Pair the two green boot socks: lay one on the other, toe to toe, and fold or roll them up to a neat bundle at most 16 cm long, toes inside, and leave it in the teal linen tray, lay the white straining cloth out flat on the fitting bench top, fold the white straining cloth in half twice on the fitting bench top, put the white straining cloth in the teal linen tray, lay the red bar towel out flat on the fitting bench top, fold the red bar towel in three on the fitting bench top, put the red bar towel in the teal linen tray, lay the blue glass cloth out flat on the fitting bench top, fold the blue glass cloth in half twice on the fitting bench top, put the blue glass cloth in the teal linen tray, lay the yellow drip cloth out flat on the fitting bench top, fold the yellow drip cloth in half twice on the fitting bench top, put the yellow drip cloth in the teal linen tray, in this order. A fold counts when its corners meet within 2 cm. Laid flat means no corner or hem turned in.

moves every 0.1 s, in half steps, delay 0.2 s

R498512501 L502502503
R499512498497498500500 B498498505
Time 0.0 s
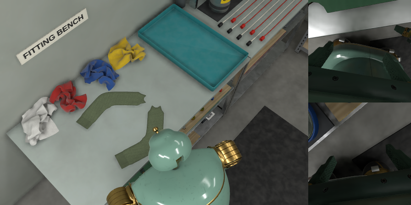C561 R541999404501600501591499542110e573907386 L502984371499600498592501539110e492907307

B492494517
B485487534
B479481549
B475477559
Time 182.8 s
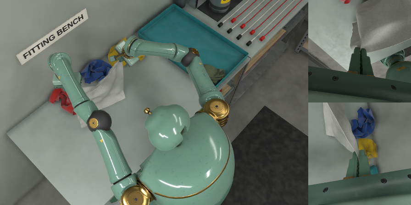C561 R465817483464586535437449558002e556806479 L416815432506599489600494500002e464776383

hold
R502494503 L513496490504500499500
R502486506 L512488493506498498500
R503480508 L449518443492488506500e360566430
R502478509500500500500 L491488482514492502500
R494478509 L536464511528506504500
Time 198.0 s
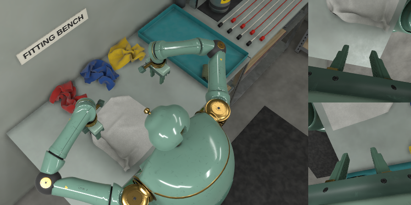C561 R510825460499600501427498568048e585796482 L441826390497600500572502430047e420787330

R505516494 L514510499
R509530486 L524524495
R513544478 L534540492500502500500
R515554474498498501503 L539550488
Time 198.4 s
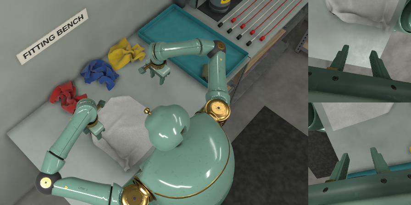C561 R510827459499600501427498568048e585797482 L442827390497600500572502430047e420788330

R517566470 L546562485
R516572465500500500495 L550570483500500500503
R518574464 L547574482
R518578464497500500500 L545576484500500497495e493586448
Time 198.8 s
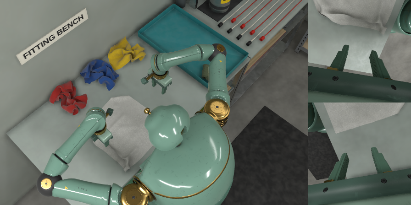C561 R513839452499600502427498568051e587803482 L450839386497600500571502430049e419794330

R521582464 L548574484500500497500
R520584463 L549576485
R519582466e428552494 L546574488
R519582468497498500503 L543576490
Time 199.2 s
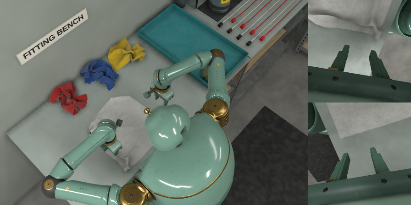C561 R516855444500600501427499568046e587812482 L458856381497600500571502430045e419806330

R517582472 L542576493
R515582476498500501495 L545578494500500497503e511584439
R514576482 L544570495
R512568486 L538562494499500498496
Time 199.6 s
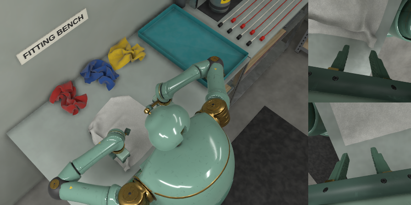C561 R519872437500600501426500567049e587823479 L466872379497600500571502430046e421820332

R509556488 L530550497
R506542491 L524538499500500500500
R505526496 L516520501
hold
